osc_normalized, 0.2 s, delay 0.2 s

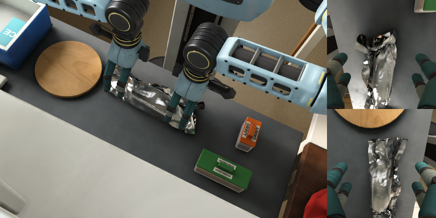R 314 -86 92, 1 0 -100, -100 3 -1, 104, tips 19 -60 131, 19 60 131, -19 60 131, -19 -60 131. L 318 77 93, 0 0 -100, 100 -2 0, 104, tips 18 60 131, 19 -60 131, -19 -61 131, -19 60 131. Base. Camera 721 120 834, -43 -10 -90, -42 90 11

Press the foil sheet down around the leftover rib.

[-0.011, -0.070, 0.005, 0.000, 0.000, 0.000, -0.87, 0.000, 0.000, 0.000, 0.000, 0.000, 0.000, 0.000, 0.000, 0.000, 0.000, 0.000, 0.000, -0.009, 0.073, 0.010, 0.000, 0.000, 0.000, -0.87, 0.000, 0.000, 0.000, 0.000, 0.000, 0.000, 0.000, 0.000, 0.000, 0.000, 0.000, 0.000, 0.000, 0.000, 0.000]
